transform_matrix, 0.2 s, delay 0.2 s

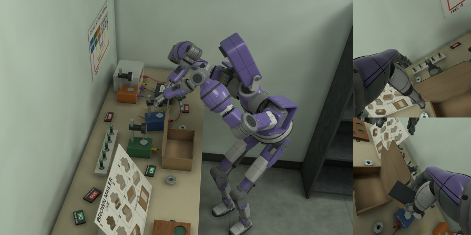R 427 -183 294, 0 -1 -100, 100 7 0, 40, tips 15 18 125, 21 73 126, 4 73 125, -13 72 122. L 572 -25 355, 8 -7 -99, -84 54 -11, 96, tips 15 12 123, 21 -106 124, 4 -106 125, -13 -107 122. Base. Camera 1359 1160 1425, -45 -64 -62, -84 54 5
right matrix: -0.068 0.998 0.001 0.427 0.998 0.068 -0.014 -0.183 -0.014 0.000 -1.000 0.294; gripper: 0.040; thumb: 0.015 0.018 0.125; index: 0.021 0.073 0.126; middle: 0.004 0.073 0.125; ring: -0.013 0.072 0.122
left matrix: -0.543 -0.835 0.082 0.572 -0.839 0.539 -0.071 -0.025 0.015 -0.108 -0.994 0.355; gripper: 0.096; thumb: 0.015 0.012 0.123; index: 0.021 -0.106 0.124; middle: 0.004 -0.106 0.125; ring: -0.013 -0.107 0.122
base: 0.000 0.000 0.000

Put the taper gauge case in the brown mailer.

right matrix: 0.230 0.973 -0.005 0.412 0.973 -0.230 -0.008 -0.090 -0.009 -0.003 -1.000 0.236; gripper: 0.025; thumb: 0.015 0.051 0.115; index: 0.021 0.054 0.121; middle: 0.004 0.062 0.122; ring: -0.013 0.067 0.121
left matrix: -0.544 -0.835 0.083 0.572 -0.839 0.539 -0.071 -0.025 0.014 -0.109 -0.994 0.356
